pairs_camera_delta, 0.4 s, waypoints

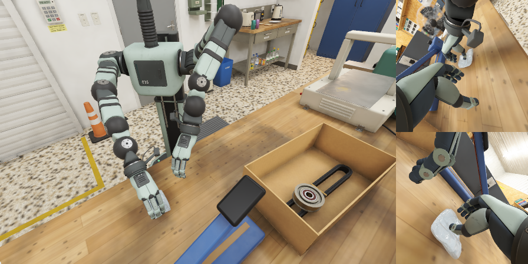R -117 221 532, 24 90 36, 50 20 -84, 30, tips 13 18 104, 18 60 105, 3 60 105, -10 61 102. L -51 113 606, 5 79 62, 39 -58 71, 60, tips 13 -3 104, 17 -75 105, 3 -76 105, -10 -76 102. Camera 522, -5 -78 -62

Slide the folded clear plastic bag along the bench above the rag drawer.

R: position x=+0 y=-2 z=+1 grip=-1 thumb thumb_x=+0 thumb_y=+0 thumb_z=+0 index index_x=+0 index_y=+0 index_z=+0 middle middle_x=+0 middle_y=+0 middle_z=+0 ring ring_x=-1 ring_y=-1 ring_z=+1 | L: position x=+0 y=+0 z=+0 grip=+1 thumb thumb_x=+0 thumb_y=+0 thumb_z=+0 index index_x=+0 index_y=+0 index_z=+0 middle middle_x=+0 middle_y=+1 middle_z=+0 ring ring_x=+0 ring_y=+0 ring_z=+0
